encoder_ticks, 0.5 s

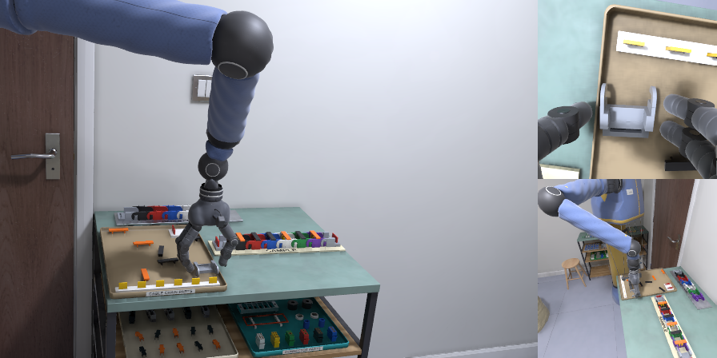R joints 82 70 -119 108 -56 -13 -20, 556 -526 41, 0 0 -100, -82 58 1, 73, tips 0 -48 176, 15 47 178, -15 47 178. Torso joints 905. Base. Camera -618 -1372 717, 83 48 -29, 52 -85 10
2981,2848,698,3278,1411,1897,1818,73,0,-48,176,15,47,178,-15,47,178,905,0,0,2048

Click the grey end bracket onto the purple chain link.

2980,2848,698,3278,1413,1896,1817,63,0,-44,176,15,42,178,-15,42,178,905,0,0,2048
